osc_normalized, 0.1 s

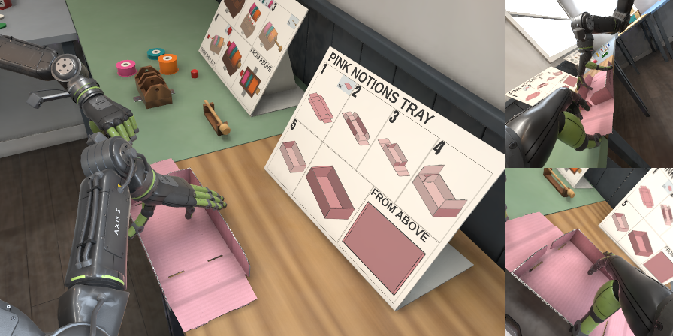R 449 -41 811, -8 -2 -100, 97 22 -9, 96, tips 16 -38 106, 19 87 124, 4 153 102, -18 145 97, -31 125 83. L 405 171 832, 15 -40 -90, -33 84 -43, 33, tips 15 -13 125, 15 -79 125, 6 -43 75, -10 -40 66, -22 -39 60. Base. Camera 339 -647 1446, 32 70 -64, 91 -42 0

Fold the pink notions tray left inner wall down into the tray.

[-0.002, 0.001, 0.001, 0.000, 0.000, 0.000, -1.00, 0.000, 0.000, 0.000, 0.000, 0.000, 0.000, 0.000, 0.000, 0.000, 0.000, 0.000, 0.000, 0.000, 0.000, 0.000, -0.012, 0.012, -0.052, -0.056, -0.031, 0.012, 0.47, 0.000, 0.024, 0.000, 0.000, 0.000, 0.000, 0.000, 0.000, 0.000, 0.000, 0.000, 0.000, 0.000, 0.000, 0.000, 0.000, 0.000, 0.000]
